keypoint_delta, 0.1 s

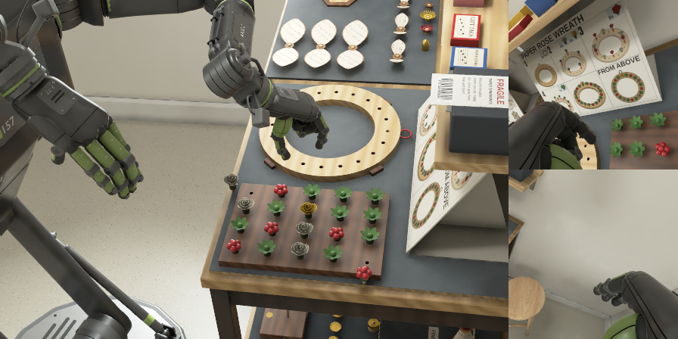R -273 718 802, 0 100 0, 90 0 -43, 96, tips 15 -12 123, 21 106 124, 4 106 125, -13 107 122, -28 104 102. L -8 1001 1129, 4 100 1, -95 4 -31, 30, tips 15 -16 124, 15 -78 125, 6 -44 74, -10 -40 66, -21 -39 60. Base. Camera 1217, -6 68 73, 100 9 0

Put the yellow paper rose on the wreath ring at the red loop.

R500500500 L499551510508501499495500505t500500500i500500500m500500500r500500499l500500500 B500500500
